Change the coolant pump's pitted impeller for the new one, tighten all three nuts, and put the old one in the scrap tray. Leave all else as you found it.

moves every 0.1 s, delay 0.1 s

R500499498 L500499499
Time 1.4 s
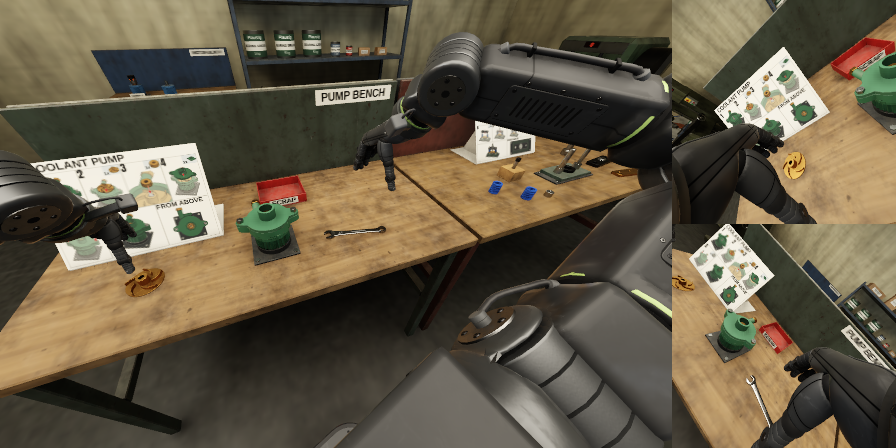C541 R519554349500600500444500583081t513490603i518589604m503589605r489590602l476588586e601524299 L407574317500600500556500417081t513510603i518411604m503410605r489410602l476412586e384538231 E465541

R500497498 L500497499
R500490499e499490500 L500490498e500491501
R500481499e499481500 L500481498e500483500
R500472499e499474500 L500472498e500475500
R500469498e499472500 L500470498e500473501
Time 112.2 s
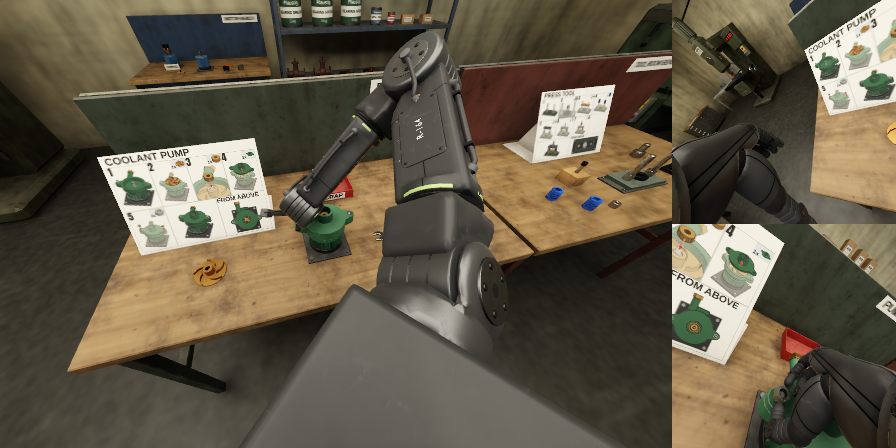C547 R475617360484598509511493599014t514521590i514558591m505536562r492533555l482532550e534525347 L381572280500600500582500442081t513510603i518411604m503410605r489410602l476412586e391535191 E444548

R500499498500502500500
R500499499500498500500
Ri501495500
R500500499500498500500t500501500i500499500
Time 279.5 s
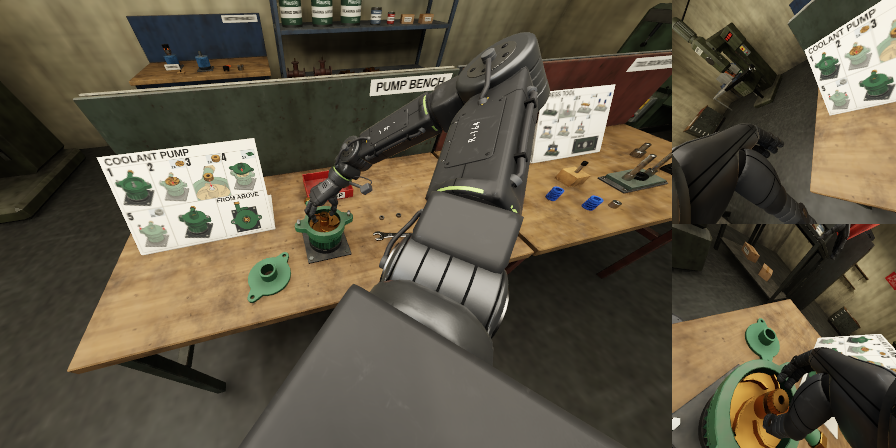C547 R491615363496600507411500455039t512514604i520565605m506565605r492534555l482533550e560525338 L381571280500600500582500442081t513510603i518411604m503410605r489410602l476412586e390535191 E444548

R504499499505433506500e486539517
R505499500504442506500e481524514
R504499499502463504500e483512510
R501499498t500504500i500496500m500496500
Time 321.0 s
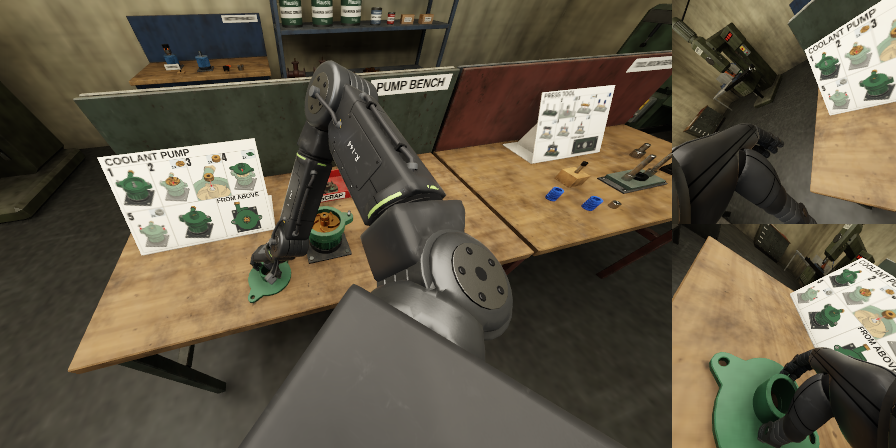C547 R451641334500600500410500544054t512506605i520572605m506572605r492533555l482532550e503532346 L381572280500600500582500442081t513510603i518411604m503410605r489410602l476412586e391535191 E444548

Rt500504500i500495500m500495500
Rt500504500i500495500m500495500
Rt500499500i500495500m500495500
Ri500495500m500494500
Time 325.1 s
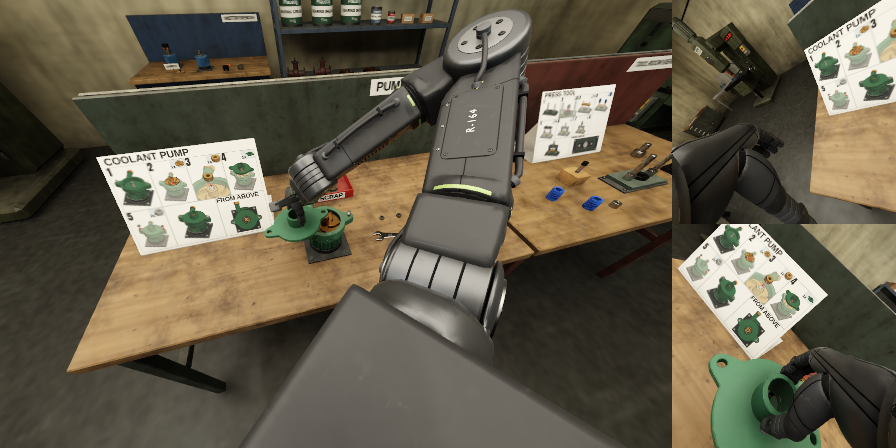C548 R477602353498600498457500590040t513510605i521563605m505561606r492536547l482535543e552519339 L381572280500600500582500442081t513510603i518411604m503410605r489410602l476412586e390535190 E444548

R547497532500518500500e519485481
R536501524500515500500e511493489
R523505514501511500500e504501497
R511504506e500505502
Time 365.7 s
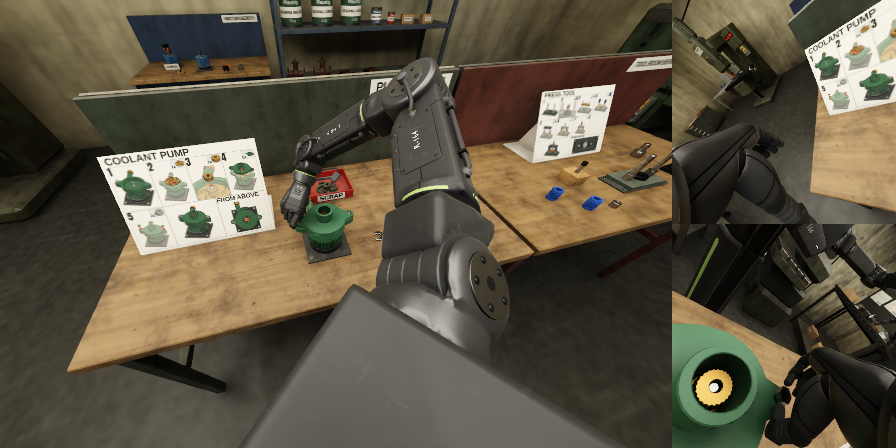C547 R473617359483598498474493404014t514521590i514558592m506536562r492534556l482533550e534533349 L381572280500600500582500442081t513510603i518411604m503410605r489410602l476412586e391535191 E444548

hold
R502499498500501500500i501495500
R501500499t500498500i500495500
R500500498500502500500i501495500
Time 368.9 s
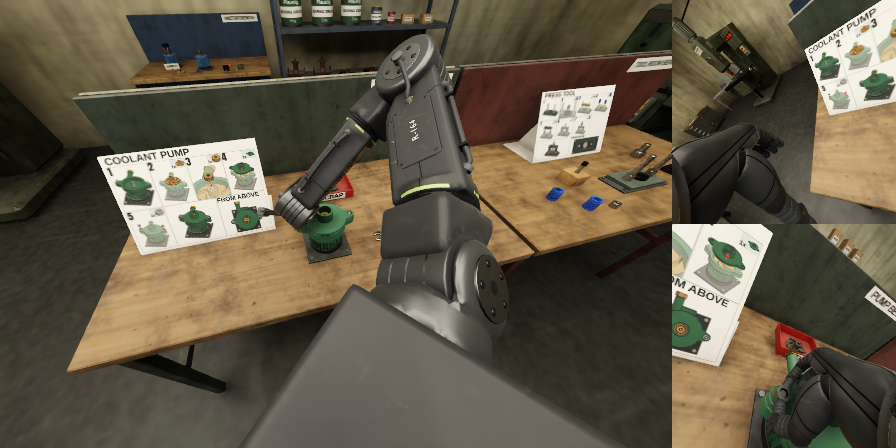C547 R475618360484598510517493598007t514525591i515551593m506537553r492535547l482535543e532526347 L381571280500600500582500442081t513510603i518411604m503410605r489410602l476412586e391535191 E444548

R500499500500476498500t500497500i500501499
R499499501501456495500t499495500i499506499m500500501r500500501l500500501e534495494
R499499501502441494500t499497500i499507499m500499505r500498503l501498502e538490490
R499499500503435493500t500499500i499505499m500498506r500499505l500499504
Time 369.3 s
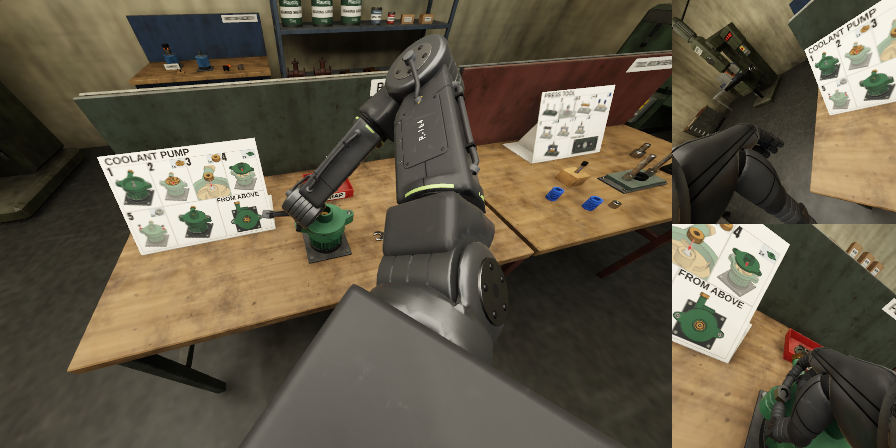C547 R474618360485599506494493600012t514521590i515554592m506537553r492535547l482535543e538526346 L381572280500600500582500442081t513510603i518411604m503410605r489410602l476412586e391535191 E444548

R499499499504433494500i500501500m500499506r500499503l500499503e522483488
R499499499505433494500m499500505r500500502
R500499499507433495500r500500502l500500501
R501499498507432496500l500500501
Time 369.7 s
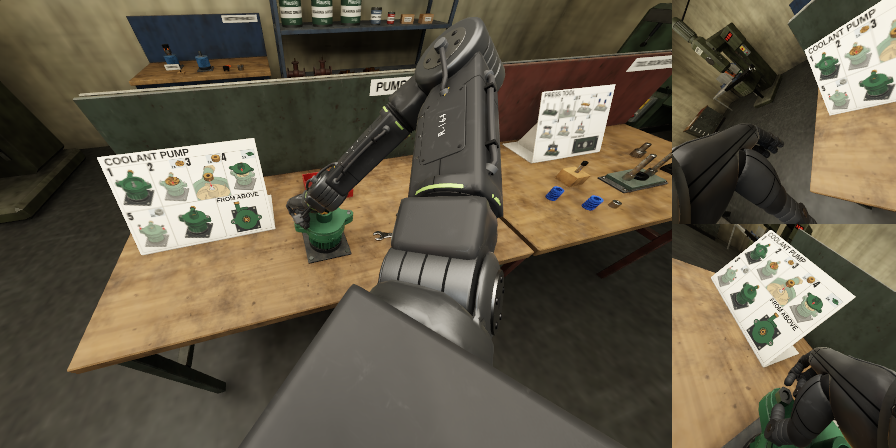C547 R473618360491600500420493560014t514520590i514558592m505536561r492534552l482533547e546520342 L381571280500600500582500442081t513510603i518411604m503410605r489410602l476412586e390535191 E444548

R501499498507432498500l500500501
R502499498507432499500r500500502l500500501
R502499498507433501500l501500503
R501498498507433502500
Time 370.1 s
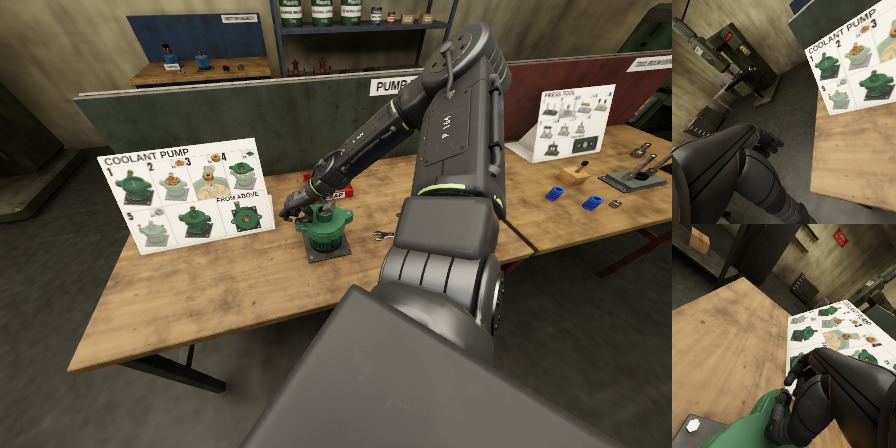C547 R472618360493600502400493495015t514520590i514558592m505536562r492534554l482533548e548523343 L381571280500600500582500442081t513510603i518411604m503410605r489410602l476412586e390535191 E444548

R502498498506433504500l500500501
R502499498506433505500
R502499498504433506500
R500499497503437506500
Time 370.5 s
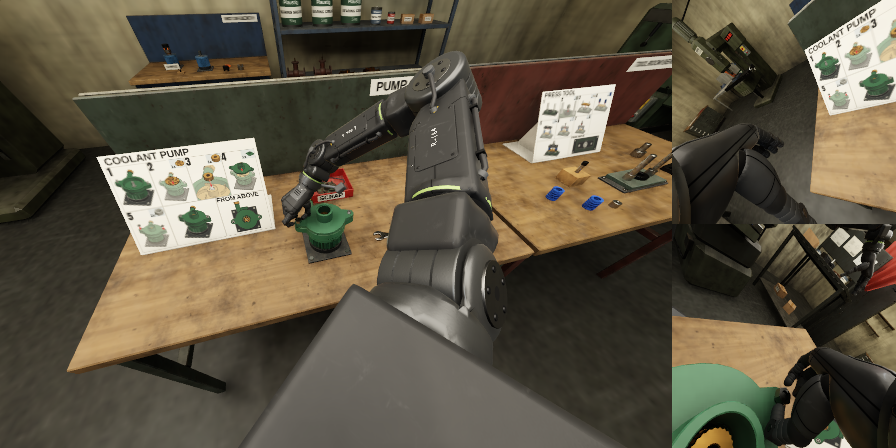C547 R473617359487599503434494426014t514520590i514558592m505536562r492534555l482533550e543531347 L381571280500600500582500442081t513510603i518411604m503410605r489410602l476412586e390535191 E444548

R500499497501456505500e459502505
Rt500503500i500497500
Rt500505500i500495500
R501498498500500500500i500495500
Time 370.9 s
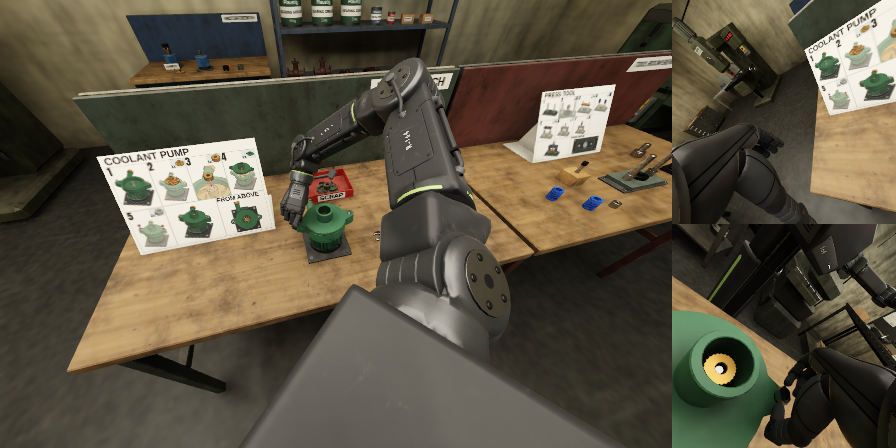C547 R473618359481598496484493401014t514521590i514558592m505536562r492534555l482533550e531533349 L381571280500600500582500442081t513510603i518411604m503410605r489410602l476412586e391535191 E444548

Ri501495500
R500499499500502499500t500498500i501495500
Ri501495500m500501501
Ri500495500
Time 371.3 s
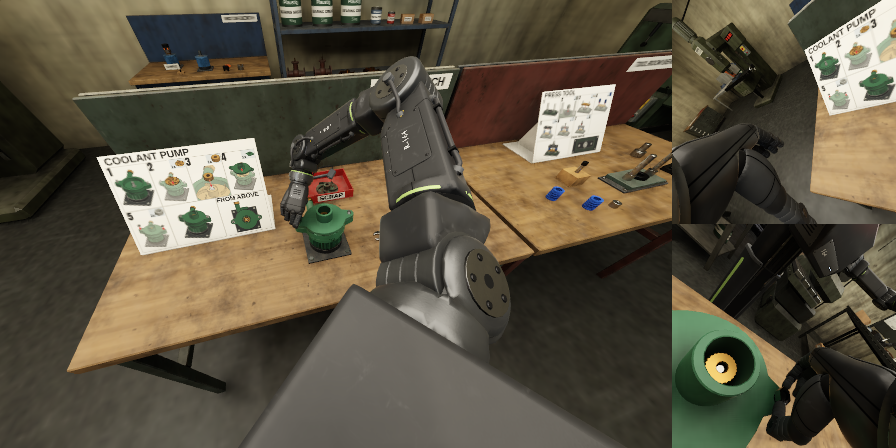C547 R473617359482598496484493401008t514523591i515552592m505536562r492534555l482533550e530533349 L381571280500600500582500442081t513510603i518411604m503410605r489410602l476412586e390535191 E444548

Rt500502499i500498498
Rt501507498i501495497m500500498r500500499l501500499
Rt501510496i502492494m500500497r500500497l501500498
Rt501510497i502491495
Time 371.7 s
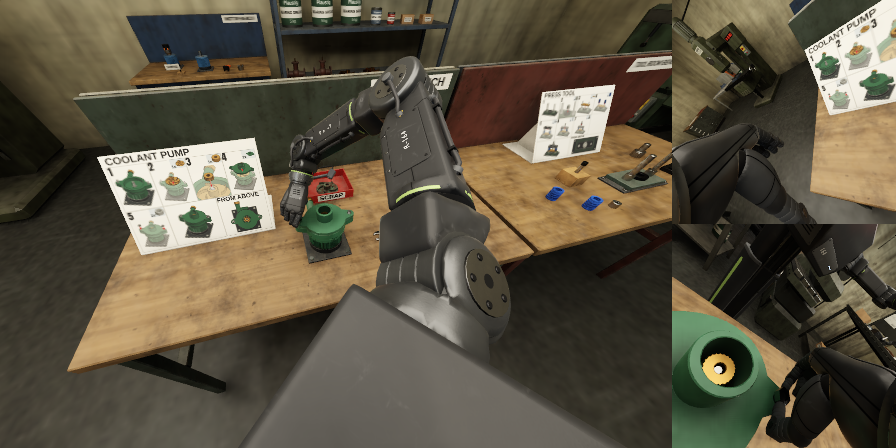C547 R473618359482598496484493402007t514523590i515550592m505537562r492534555l482533549e530533349 L381571280500600500582500442081t513510603i518411604m503410605r489410602l476412586e391535191 E444548

Rt501510496i502489494m500500497l500500498
R501499499500504500500r499500498l500500498
R501499499500522498500m500500497r499500498
R502499499499543496500r500500498l500500498
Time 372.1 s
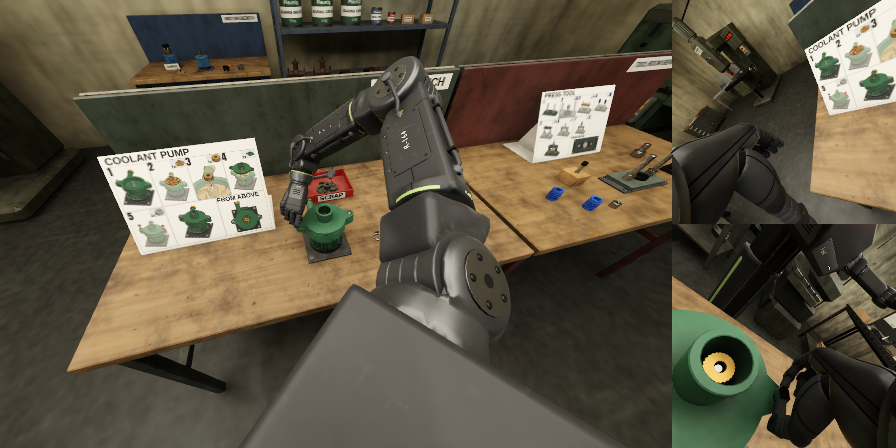C547 R473618359482598496481493402005t514525590i518549592m505537558r492534551l482533547e532532349 L381571280500600500582500442081t513510603i518411604m503410605r489410602l476412586e391535191 E444548

R502499499497558495500
R502499500496564495500m501500498r500501498l500501498
R501499500494566496500
R502499500493566497500
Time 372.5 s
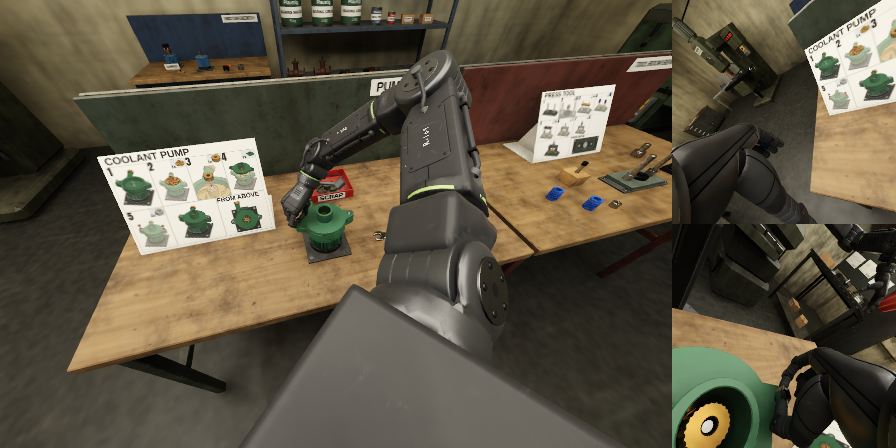C547 R473618359487599503432494427005t513526590i518549591m505537556r492534550l482533545e542530347 L381571280500600500582500442081t513510603i518411604m503410605r489410602l476412586e391535191 E444548

R502499499493566498500t504508497i499490495m500500498r500501498l500501499
R502499499493566499500
R503499499493567500500
R503499499493567502500
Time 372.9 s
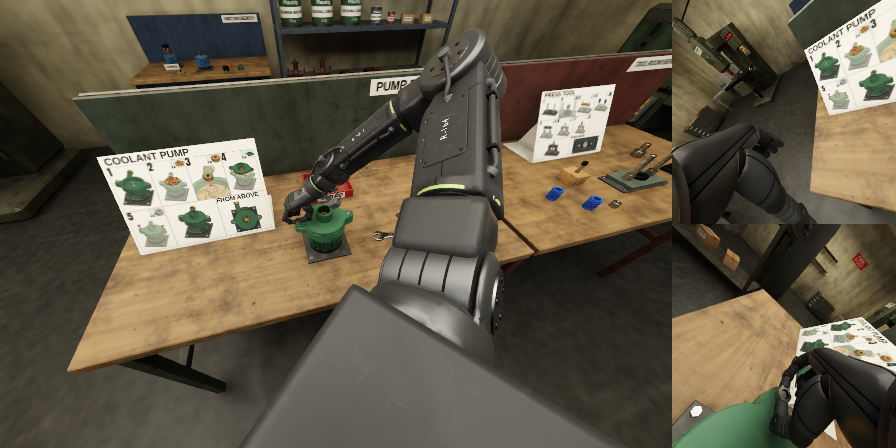C547 R473618360492600502400493495005t513526590i518549592m506537554r492535548l482535543e548523343 L381571280500600500582500442081t513510603i518411604m503410605r489410602l476412586e390535191 E444548

R503500498493567503500
R504500498494567504500t503509495m500501499r500501500e499514506
R504500497495566505500e493522510
R504500497496566505500e480523513
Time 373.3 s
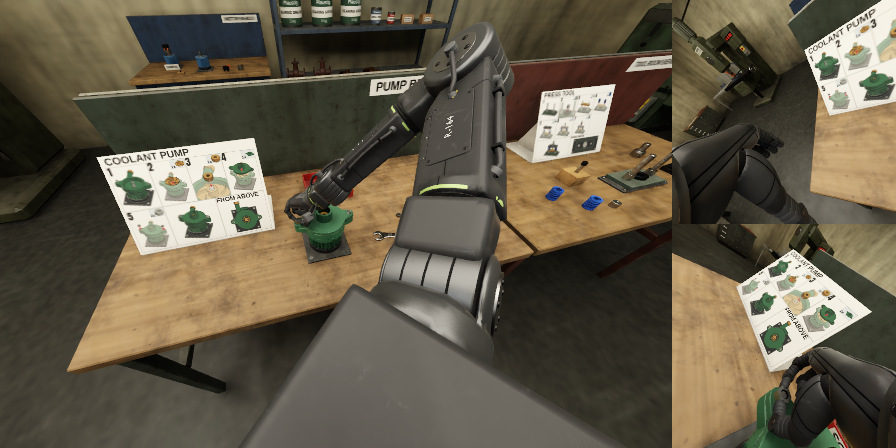C547 R473618361489599500433492574005t514525590i518549592m506537553r492536547l482535543e548525344 L381571280500600500582500442081t513510603i518411604m503410605r489410602l476412586e390535191 E444548

R503499497497566506500e464518514
R503499496499563506500e449506512
R502499496500546505500e454497507
R501499496501525503500t502507497i500492495e466493502
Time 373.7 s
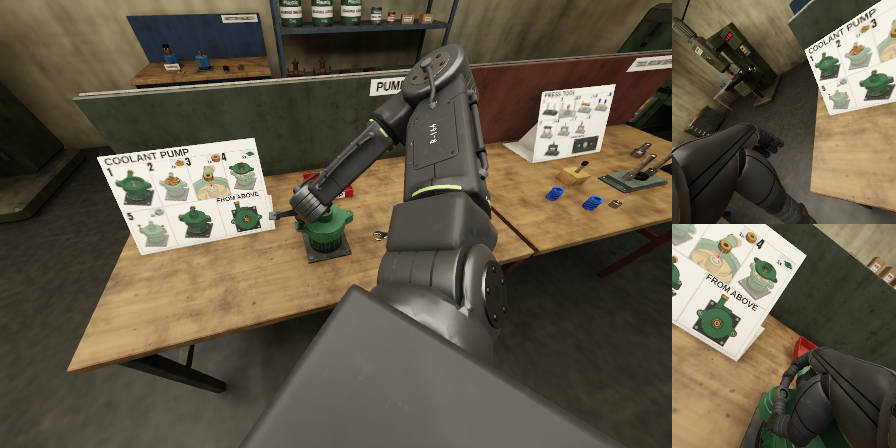C547 R474618361485599505494494600006t515525590i518549592m506538552r492536547l482535543e540529347 L381571280500600500582500442081t513510603i518411604m503410605r489410602l476412586e390535191 E444548

Rt500502499i499497499
Rt500499500i500499500
R501499498500499500500t500498500i500501500
R500499498500494499500t500497500i501501499
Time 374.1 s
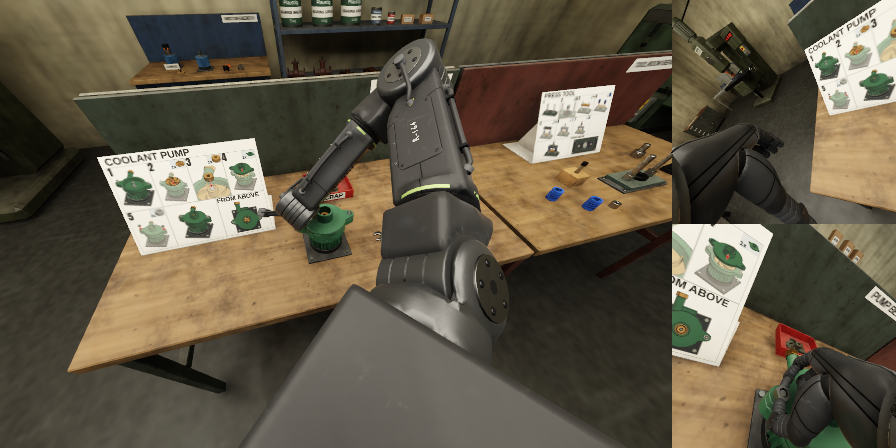C547 R475618360484598510516493598007t515525590i517551593m506538552r492536547l482535543e532527347 L381572280500600500582500442081t513510603i518411604m503410605r489410602l476412586e391535191 E444548

R500499499500476497500t499497500i500501499
R500499500500456495500t499495500i500506499m500500502r500499501l500500501e534495493
R499499500501442494500t499497500i498508499m500499505r500500503l500499503
R499498499503436494500t500499500i498506499r500498505e532485487
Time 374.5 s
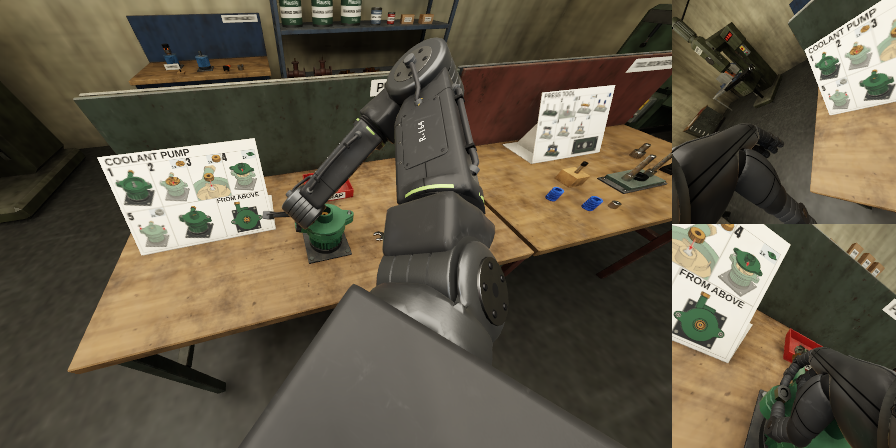C547 R475618360485599506493493600012t515521590i518554592m506538553r492536547l482535543e538527347 L381572280500600500582500442081t513510603i518411604m503410605r489410602l476412586e391535191 E444548

R499498499505434494500i497502499m500500505r500499503l501498504
R500498499506433494500t500501500i498499500m500500505
R500499499506433495500m500500505r500500502l500500502
R501499499507433496500l500500502
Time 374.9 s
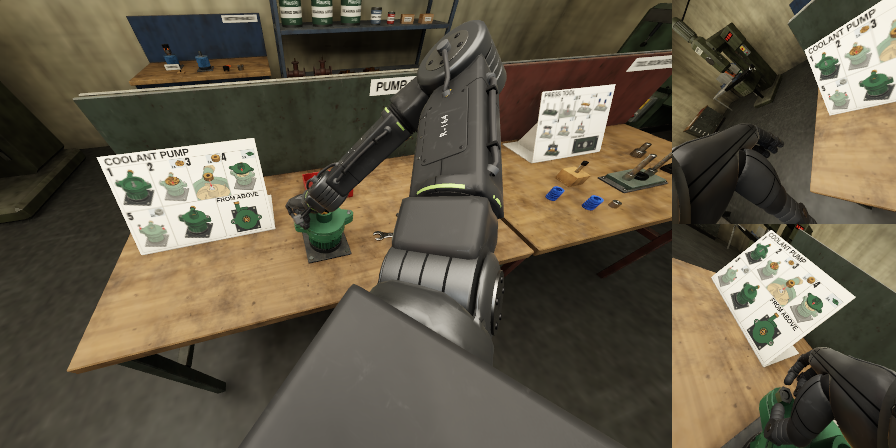C547 R473618360490600500427492567015t515520590i515559591m506537559r492534552l482533548e547521343 L381571280500600500582500442081t513510603i518411604m503410605r489410602l476412586e390535191 E444548

R501499499507433498500
R501499499507433499500r500500502e500520508
R501499499507433501500
R501499499507433502500
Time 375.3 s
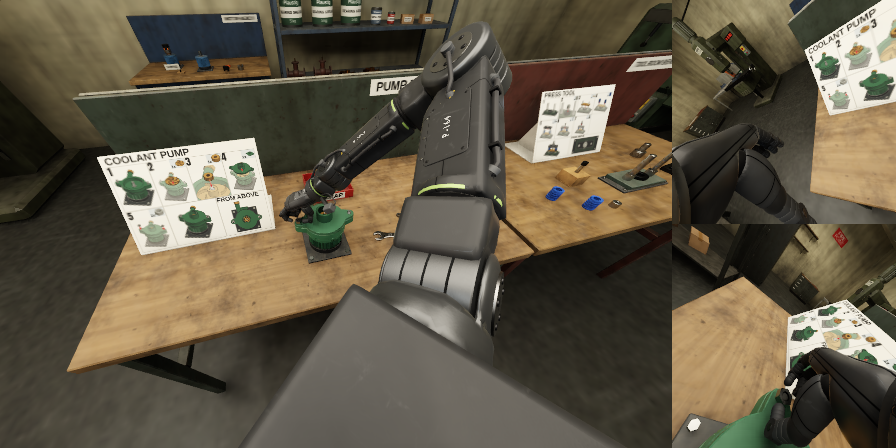C547 R473618360492600502400493495014t515521590i514558592m506537562r492534554l482533549e548523343 L381571280500600500582500442081t513510603i518411604m503410605r489410602l476412586e390535191 E444548

R502499499507433504500r500499501
R502499498505433505500
R502499498504433506500
R500499497503437506500
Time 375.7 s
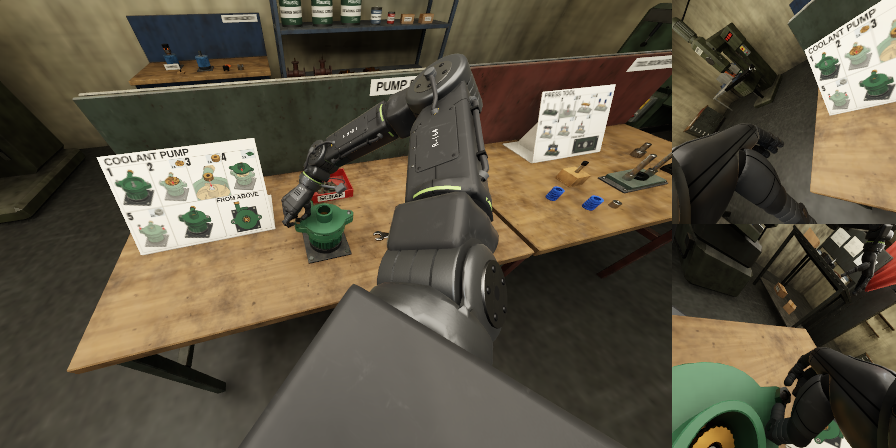C547 R473618359486599502441494419014t515521590i514558592m506537562r492534555l482533550e540533348 L381571280500600500582500442081t513510603i518411604m503410605r489410602l476412586e390535191 E444548

R499499497501456505500
Rt500503500i500497500
Rt500505500i500495500
R501499498500500500500
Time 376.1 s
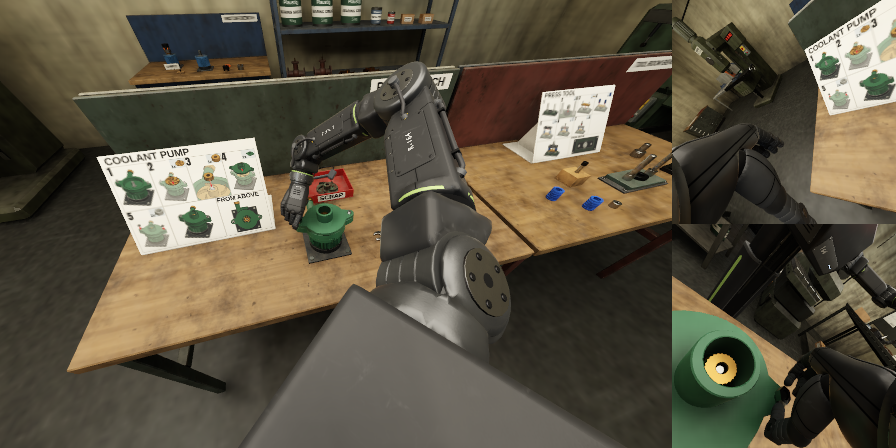C547 R473618359482598496485493401014t515521590i514558592m506537562r492533555l482533550e532535349 L381572280500600500582500442081t513510603i518411604m503410605r489410602l476412586e391535191 E444548

Rt500502500i501495500
R500499498500503500500t500497500i501495500
R500499498t500497500i501495500
Ri500495500
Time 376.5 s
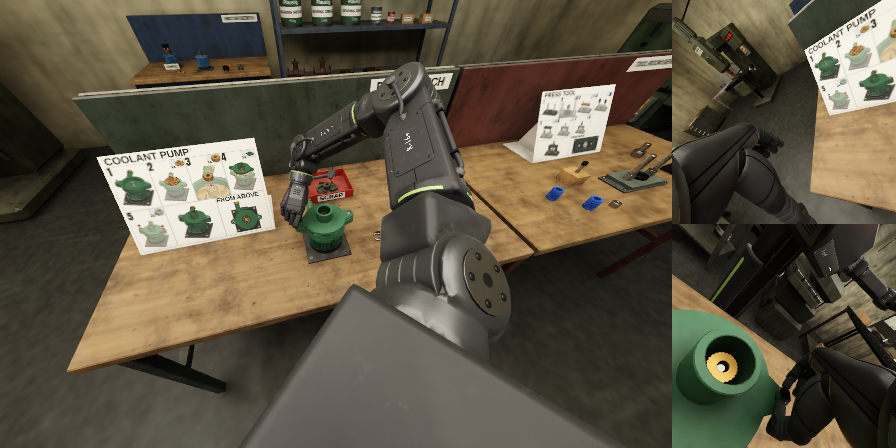C547 R473618359482598496485493401008t514523590i515552592m506537562r492533555l482533550e532535349 L381571280500600500582500442081t513510603i518411604m503410605r489410602l476412586e390535191 E444548

Rt500502500i500498499
Rt501507498i501496497m500500498r500501498l500500499
Rt501508497i501494496m500500497r500500497l501500498
hold
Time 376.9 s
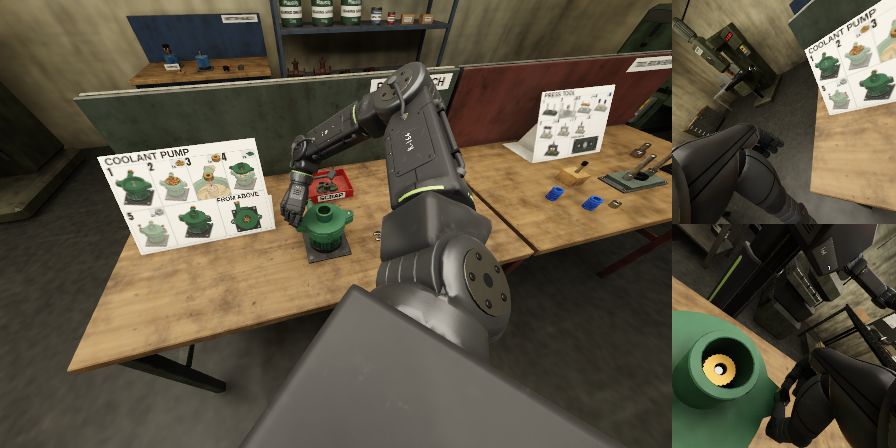C547 R473618359481598496483493402008t514523591i515549592m506537562r492534555l482533549e532535349 L381571280500600500582500442081t513510603i518411604m503410605r489410602l476412586e391535191 E444548

R501499499500511498500t500504499i501494498m500500497r500500498l501500498
R501499500499532496500t500503499m500500497r500500498l500500498
R501499500498551495500r500500498l500500498
R501499500497562495500t500504498i501494496m500500497r500500498l500500498
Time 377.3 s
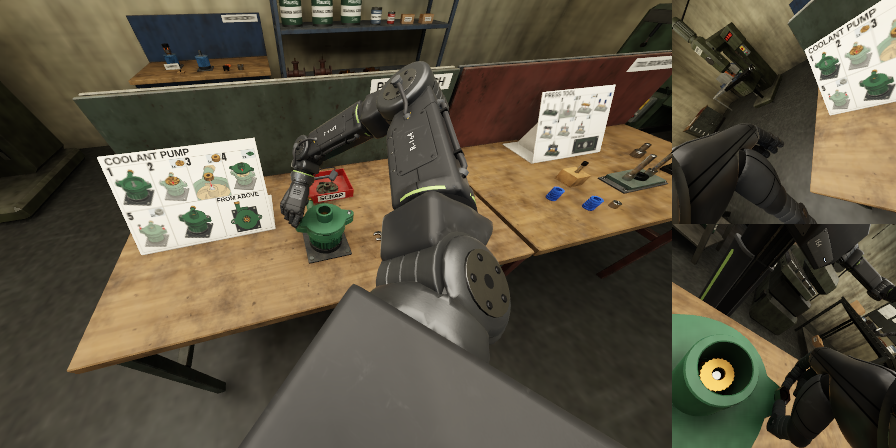C547 R473618359483599498471493405006t514525590i515550592m506537558r492534552l483533547e535534349 L381571280500600500582500442081t513510603i518411604m503410605r489410602l476412586e391535191 E444548

R501499500495565495500i501492496r500500498
R501499500494566496500t501505497m500500498r500500498l500501498
R501499500493566498500t501506497i502490495m500500498
R502499500493567499500t501507497r499501498
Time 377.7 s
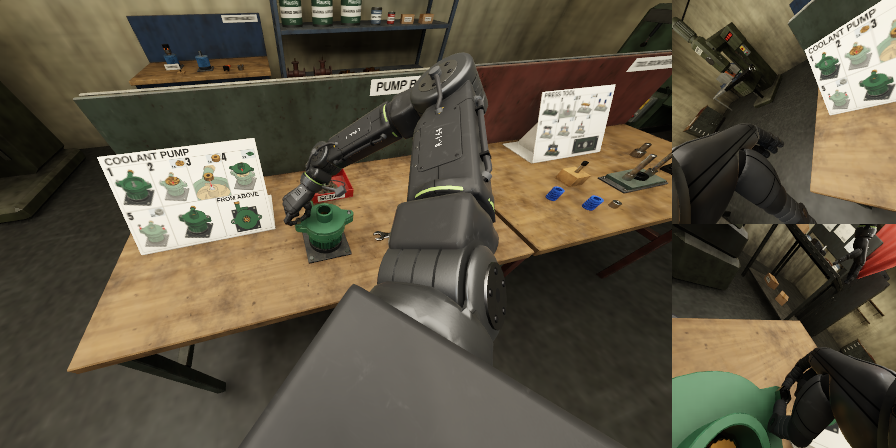C547 R473618360491599503414494449006t514525590i515550592m506537555r492533550l482533545e547530345 L381571280500600500582500442081t513510603i518411604m503410605r489410602l476412586e390535191 E444548

R503499500493567500500t501508496i502489494m500501498l500501499
R503499499493567501500
R504499499493567502500r500501499
R504499499494566503500i502490494
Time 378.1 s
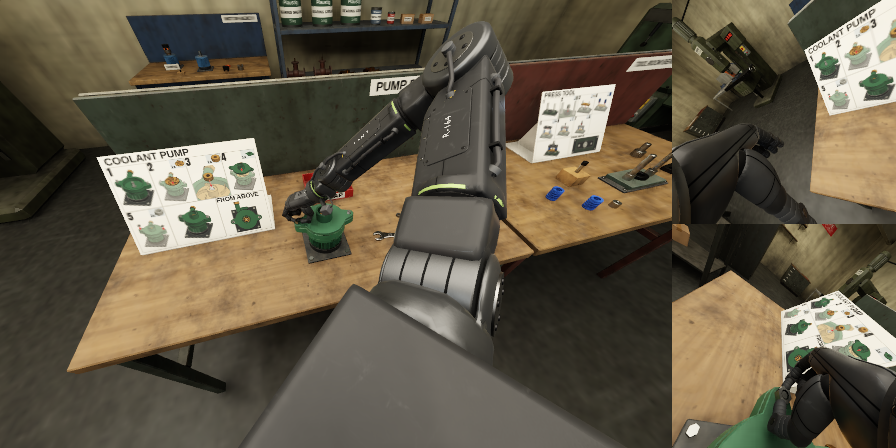C547 R473618360492600501403492524006t514525590i515549592m506538553r491534548l482535543e548521342 L381571280500600500582500442081t513510603i518411604m503410605r489410602l476412586e390535191 E444548

R504499498495566504500e486507507
R504500497496566505500e482515511
R504500497497566506500e473518513
R504500497498566507500e459516512
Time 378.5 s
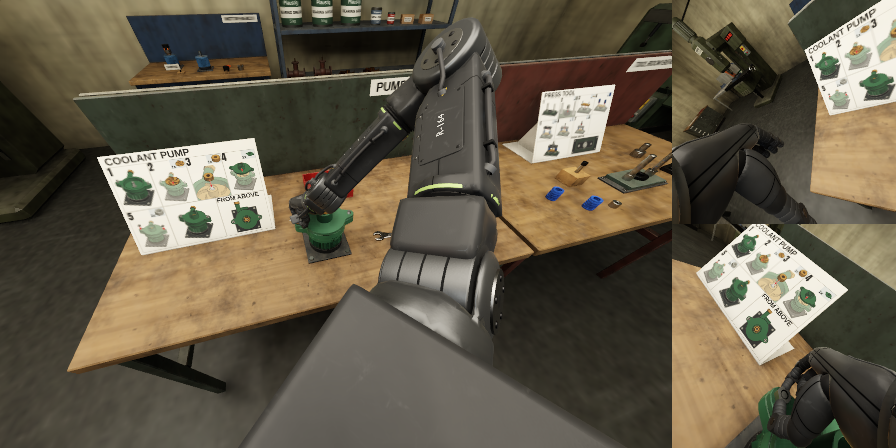C547 R474618361488599501449493586006t514525590i515549592m506538553r492535547l482535543e544522344 L381571280500600500582500442081t513510603i518411604m503410605r489410602l476412586e390535191 E444548

R503499496500555506500e460511510
R502499496500535503500
Rt501504498i501495497
Rt501500500i500499500
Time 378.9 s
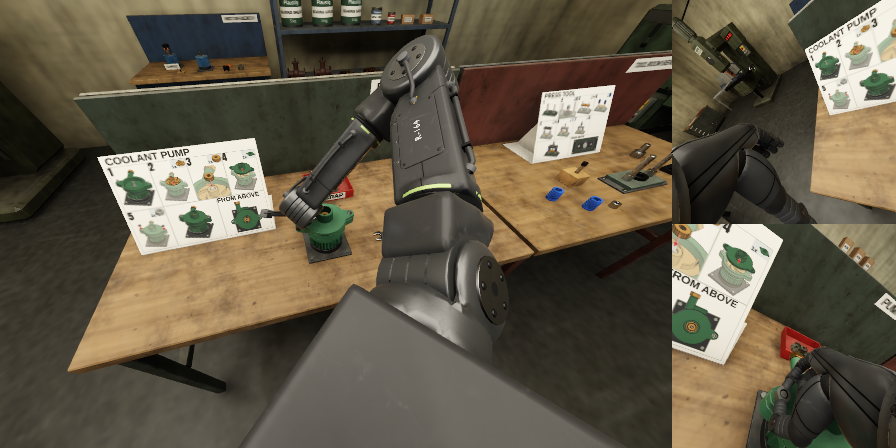C547 R475618360484598509512493599006t514526590i515550592m506538553r492535547l482535543e533526347 L381572280500600500582500442081t513510603i518411604m503410605r489410602l476412586e391535191 E444548

R502499498501500501500t501498500i500501500
R501500498501498501500t500497500
R501500498500486499500t500497500i500501499
R500499500500466496500t500497500i500502499e529497496
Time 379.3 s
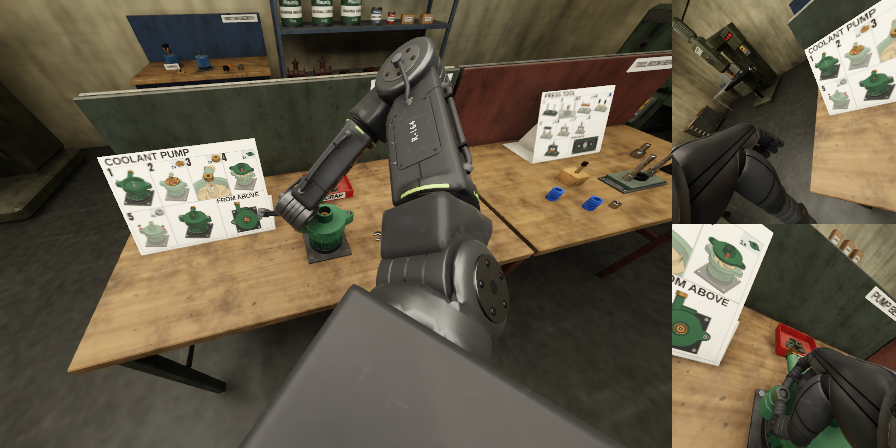C547 R475618360484598510515493599009t514524590i515552593m506538553r492535547l482535543e533527347 L381572280500600500582500442081t513510603i518411604m503410605r489410602l476412586e391535191 E444548

R500499501501447494500t499493501i499507499m500499504r500499503l500500501e539493491
R499499500502437494500t499493501i499507499m500498506l500498504
R499499499504433494500i499504500m500498506r500501504e528484488
R499499499505432494500i500501500m500500505r500500505l500499502
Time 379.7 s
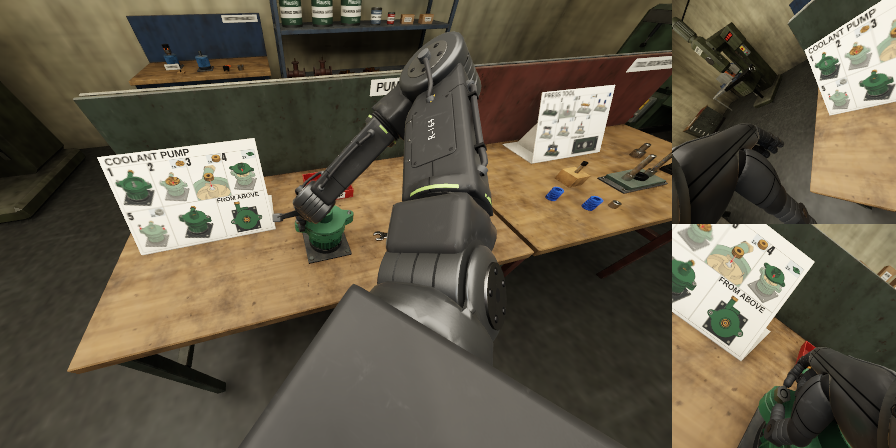C547 R474618361487599502458493591017t514518590i514559591m506536557r492534550l482533545e544523344 L381571280500600500582500442081t513510603i518411604m503410605r489410602l476412586e390535191 E444548

R500499499506432495500m499501504l500500501
R501500499507432496500r500499503l500500501
R501500499507432497500
R502500498508432498500t499500501m500500501r500500501l500500501
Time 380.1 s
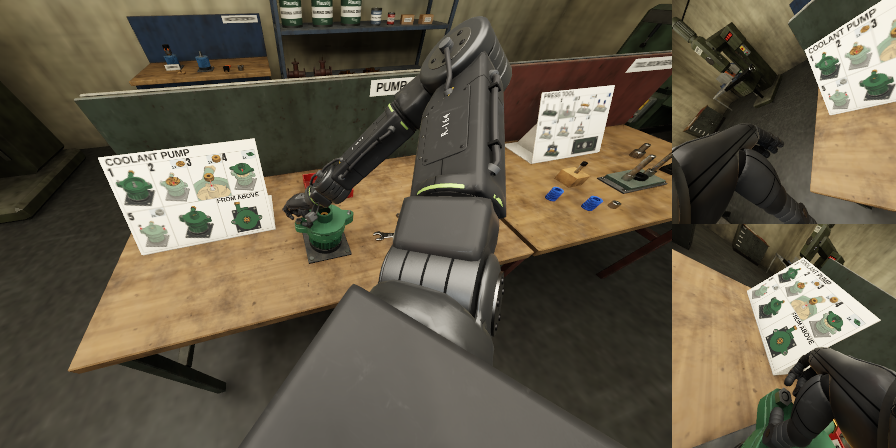C547 R473618360492600500410492543019t514516590i514559591m505537562r492534554l482533547e548521342 L381572280500600500582500442081t513510603i518411604m503410605r489410602l476412586e391535191 E444548

R502500498508432500500l501500501
R502499498508432502500r500500501l501500501
R502499499507433503500t499500501l500500501
R503500499506433504500t500501500l500500502
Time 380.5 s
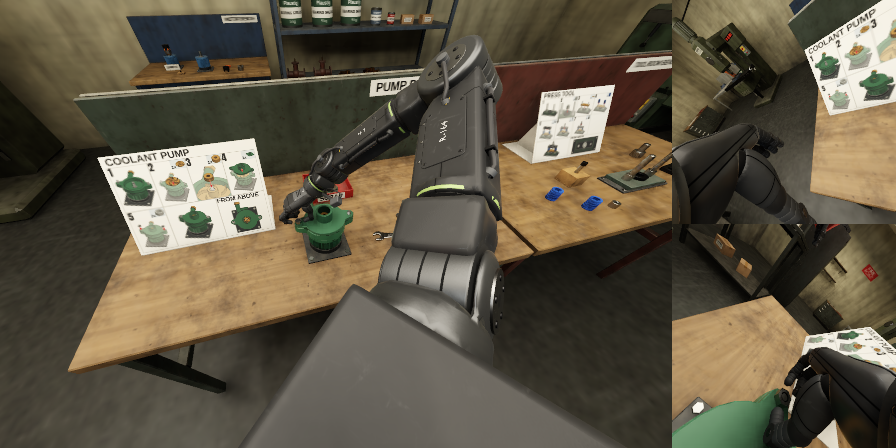C547 R472618360491600503406493466018t514517591i514559591m505537562r492534555l482533548e547527345 L381572280500600500582500442081t513510603i518411604m503410605r489410602l476412586e390535191 E444548

R502500499505433505500
R502500497503432506500
R501499496501444506500
R501499496500466504500e468501503
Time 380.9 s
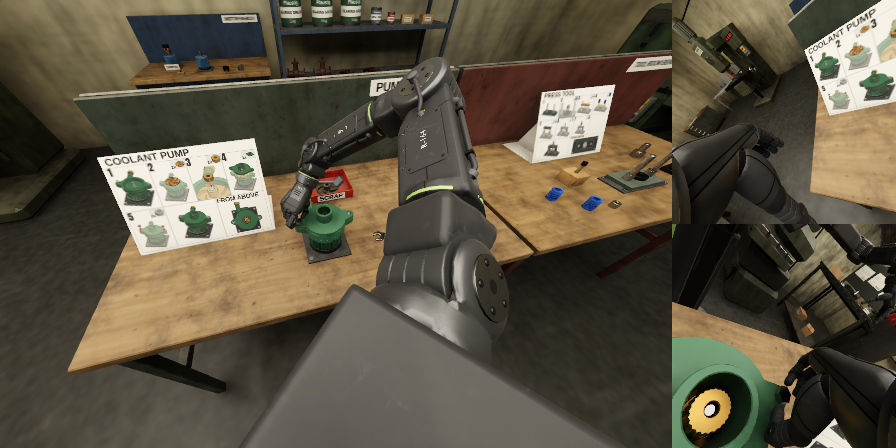C547 R473618359484599499466494406017t514518590i514559591m505537562r492534556l482533550e534534349 L381572280500600500582500442081t513510603i518411604m503410605r489410602l476412586e390535191 E444548

Rt500505500i500495500
R501499499500497500500
Ri501495500
R501499499500502500500t501503500i501495500
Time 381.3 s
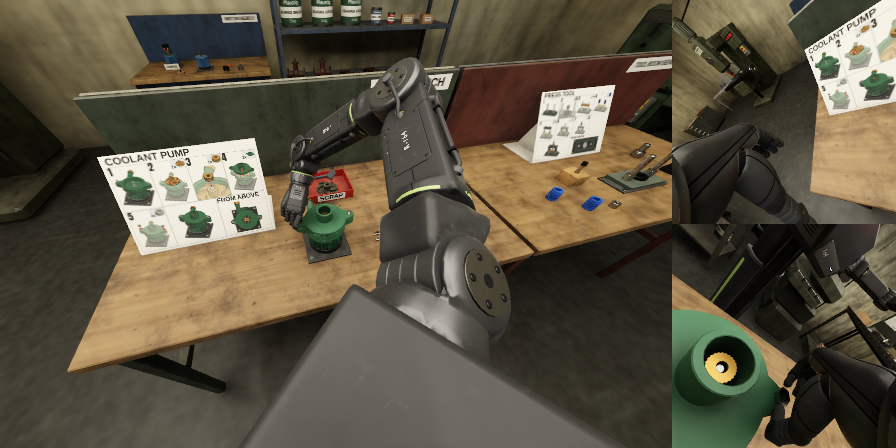C547 R473618359482598496485493401011t514522590i514555592m505537562r492534556l482533550e530533349 L381572280500600500582500442081t513510603i518411604m503410605r489410602l476412586e391535191 E444548

Ri501495500
Rt500497500i500495500
Ri500495500
Rt500502499i500498499
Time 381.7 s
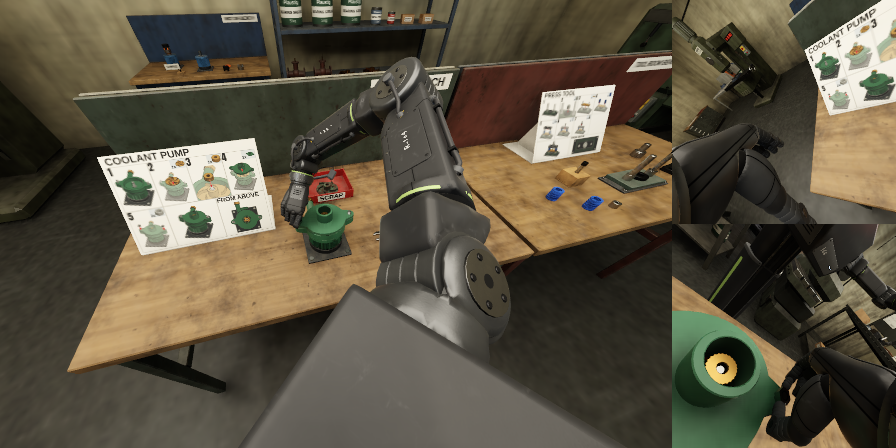C547 R473618359482598496484493402008t514523591i515551592m505537562r492534556l482533550e530533349 L381572280500600500582500442081t513510603i518411604m503410605r489410602l476412586e391535191 E444548

Rt501508498i501495497m500500498r500500498l500500498
Rt501509497i501494495m500500497l501500498
Rt501504499i501496498r500500497
Rt500503499m500500497l501500498
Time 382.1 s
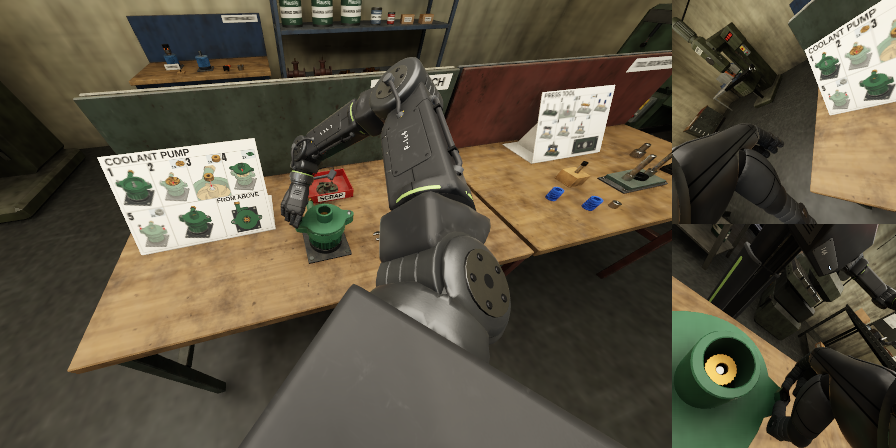C547 R473618359482598496484493402007t514524590i515550592m505537560r492534554l482533549e530533349 L381572280500600500582500442081t513510603i518411604m503410605r489410602l476412586e391535191 E444548

R501499499500512499500i501495497r500500498
R500499499499532496500m500500497r500500498l500500498
R500499500498551495500t500503498r500500498l500500498
R500499500497561494500i501494497m500500497r500500498
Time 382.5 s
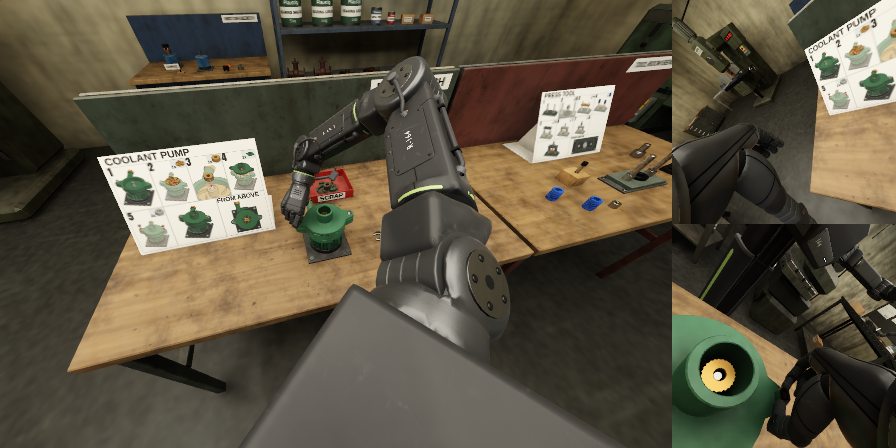C547 R473618359484599499463493407007t515525590i515551592m505537557r492534552l483533546e537532348 L381572280500600500582500442081t513510603i518411604m503410605r489410602l476412586e391535191 E444548

R500499500495565495500t500504498i501492496r500500498l500500498
R500499500494566496500t500505498i502491496m500500498r500500498
R501499500493567498500t500506497i502490495m500500498r500501498l500501498
R502499500493566499500t500507497m500501498
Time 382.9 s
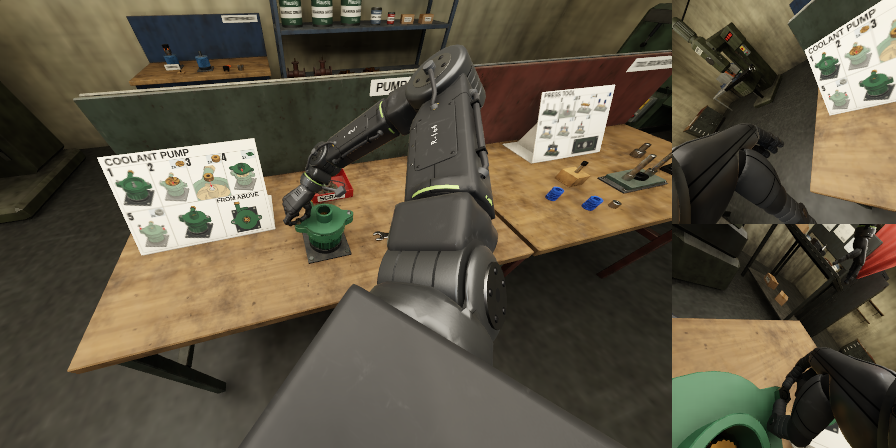C547 R473618360490599503414493449006t515525590i515550592m505537555r492534550l482533545e545528345 L381572280500600500582500442081t513510603i518411604m503410605r489410602l476412586e390535191 E444548

R503499500493566500500t500508496
R503499500493566501500r499501499l500501499
R504499499493566502500
R504500499493566503500
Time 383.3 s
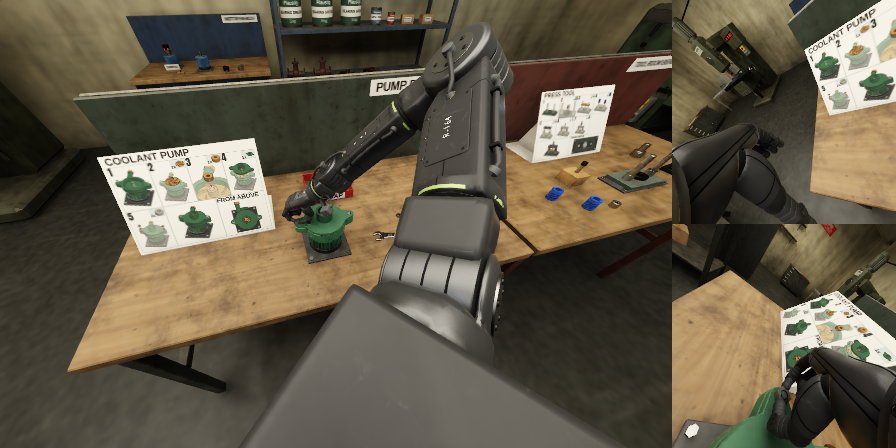C547 R473618360492600501403492525006t515525590i515550592m505538553r492535548l482534543e548522342 L381572280500600500582500442081t513510603i518411604m503410605r489410602l476412586e390535191 E444548

R504500498494566504500e496517508
R504500497495566505500r500501499e487523512
R504500497497566506500e473520514
R504500497498566507500e455512513
